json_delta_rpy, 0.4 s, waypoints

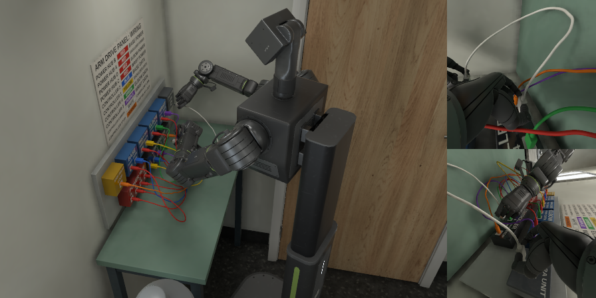R 653 -225 1042, 63 22 -74, -34 94 -2, 6, tips 15 26 91, 15 51 92, 6 38 53, -8 36 46, -18 35 43. L 596 -123 929, 63 23 -74, -33 94 1, 6, tips 14 -26 91, 15 -50 93, 5 -38 53, -9 -36 46, -19 -35 42. Base. Camera -384 962 1975, 45 -66 -60, -83 -56 0

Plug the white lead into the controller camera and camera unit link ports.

{"right": {"position": {"x": 5.0, "y": -0.7, "z": 1.0}, "rotation": {"roll": -0.2, "pitch": 1.5, "yaw": 4.5}, "grip": 0.00, "thumb": {"thumb_x": 1.5, "thumb_y": 10.5, "thumb_z": -5.5}, "index": {"index_x": 1.5, "index_y": -10.5, "index_z": -5.5}, "middle": {"middle_x": 0.0, "middle_y": -0.5, "middle_z": 0.7}, "ring": {"ring_x": -0.1, "ring_y": 0.2, "ring_z": -0.3}, "little": {"little_x": 0.3, "little_y": -0.3, "little_z": 0.1}}, "left": {"position": {"x": 16.9, "y": 7.4, "z": -4.3}, "rotation": {"roll": -0.8, "pitch": 0.7, "yaw": -0.1}, "grip": 0.00, "thumb": {"thumb_x": 1.1, "thumb_y": -11.0, "thumb_z": -5.0}, "index": {"index_x": 2.1, "index_y": 11.0, "index_z": -6.0}, "middle": {"middle_x": 0.0, "middle_y": 0.0, "middle_z": -1.0}, "ring": {"ring_x": 0.3, "ring_y": 0.2, "ring_z": 0.2}, "little": {"little_x": 0.3, "little_y": 0.0, "little_z": -0.1}}, "base": {"forward": 0.1, "left": 0.0, "turn_left": 0.0}}
